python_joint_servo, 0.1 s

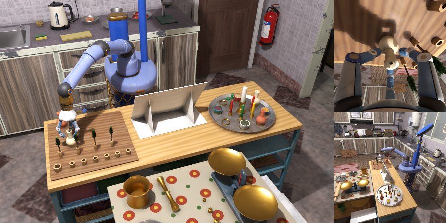R joints 37 60 -12 53 13 58 -33, 560 -439 89, 14 -10 -98, 96 -25 17, 46, tips 0 -31 146, 26 15 147, -27 15 147. Torso joints 591. Base. Camera 1942 -368 1176, -76 26 -59, 33 95 0
arm.servo_j([0.640, 1.052, -0.204, 0.925, 0.234, 1.007, -0.578])
arm.gripper.move(0.046)
arm.move_thumb(0.000, -0.031, 0.146)
arm.move_index(0.026, 0.015, 0.147)
arm.move_middle(-0.027, 0.015, 0.147)
torso.move(0.591)
base.move(0.000, 0.000, 0.000)

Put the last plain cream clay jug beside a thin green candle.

arm.gripper.move(0.039)
arm.move_thumb(0.000, -0.028, 0.146)
arm.move_index(0.022, 0.013, 0.147)
arm.move_middle(-0.023, 0.013, 0.147)
